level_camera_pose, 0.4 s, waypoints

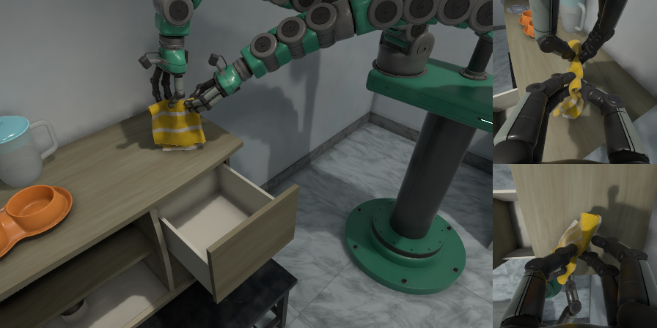R -209 463 821, -16 98 -8, -70 -6 71, 7, tips 0 -4 143, 12 32 146, -12 9 148. L -156 478 840, -85 48 -21, -26 -3 97, 0, tips 0 8 146, 12 -7 147, -12 -7 147. Camera 1407, -1 64 77, 100 2 0
R448616455484598492430494571007t500500500i500500500m500500500 L461619460415548479474497597000t500500500i500500500m500500500

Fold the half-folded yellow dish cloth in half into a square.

R448616455484598492430494571000t500507496m500486495 L461619460415548478474497596000t500481490i500515493m500515493
